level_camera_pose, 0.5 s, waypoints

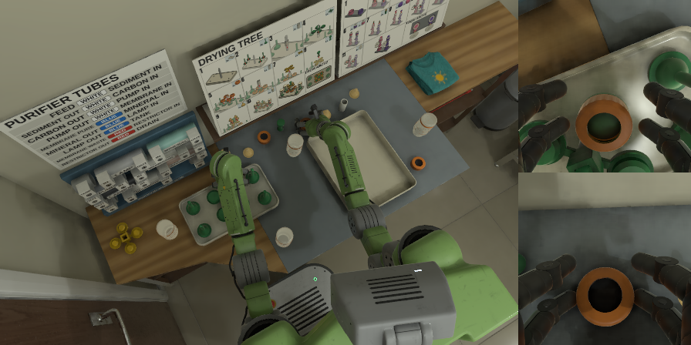R 179 1367 691, -31 75 59, 88 -1 47, 46, tips 18 -31 146, 18 30 146, -18 33 147, -18 -33 147. L -108 1308 421, -1 99 14, 100 0 10, 64, tips 18 40 147, 18 -40 146, -18 -40 146, -18 40 146. Base. Camera 1397, 0 95 33, 100 1 0
R545842423469575559588499547046t500500500i500500500m500500500r500500500 L473827355499599514600500510064t500500500i500500500m500500500r500500500 B500500500

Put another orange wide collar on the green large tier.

R550819412469574559588499548047t500499500i500501500m500499500r500502500 L473814354500599516600500502064
